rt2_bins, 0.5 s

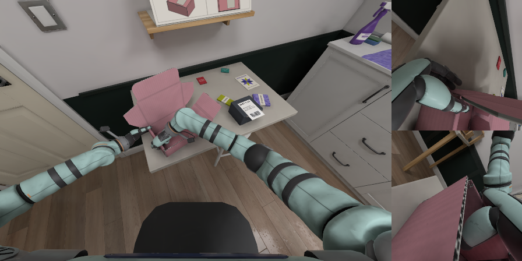R 414 168 779, 8 30 -95, -56 80 21, 5, tips 11 23 104, 17 40 105, 4 42 106. L 495 212 829, 46 -87 19, -61 -15 78, 31, tips 7 -23 107, 17 -65 106, 2 -68 105. Base. Head 0 47. Camera 156 2 1315, 55 0 -84, 0 -100 0

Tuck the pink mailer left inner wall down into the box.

0 127 129 134 128 128 128 194 128 119 130 128 139 130 128 138 129 128 128 128 128 128 128 207 130 130 130 128 128 128 128 128 128 128 128 128 128 128
